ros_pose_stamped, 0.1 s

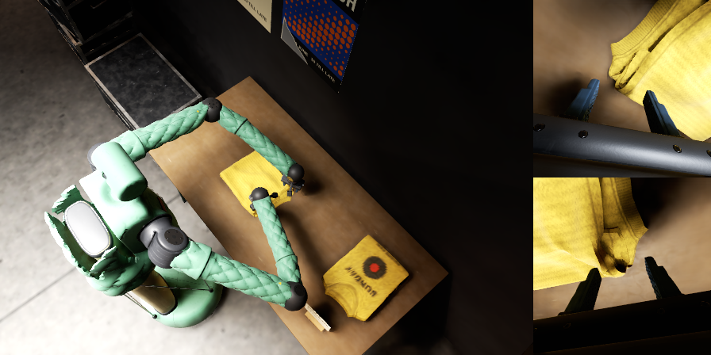R 551 -172 75, 0 14 -99, -5 -99 -14, 62. L 759 -186 78, 1 13 -99, -40 91 12, 62. Base. Camera 95 -910 2184, 26 36 -90, 78 -62 -3
right_pose: {position: {x: 0.5510, y: -0.1722, z: 0.0746}, orientation: {x: -0.997, y: 0.025, z: 0.003, w: 0.070}}
right_gripper: {position: 0.0618}
left_pose: {position: {x: 0.7591, y: -0.1860, z: 0.0784}, orientation: {x: -0.202, y: 0.977, z: 0.063, w: 0.016}}
left_gripper: {position: 0.0620}
base: {forward: 0.0000, left: 0.0000, turn_left: 0.000}

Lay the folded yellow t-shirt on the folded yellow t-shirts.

right_pose: {position: {x: 0.5511, y: -0.1690, z: 0.0732}, orientation: {x: -0.997, y: 0.025, z: 0.004, w: 0.067}}
left_pose: {position: {x: 0.7583, y: -0.1837, z: 0.0757}, orientation: {x: -0.124, y: 0.990, z: 0.060, w: 0.007}}
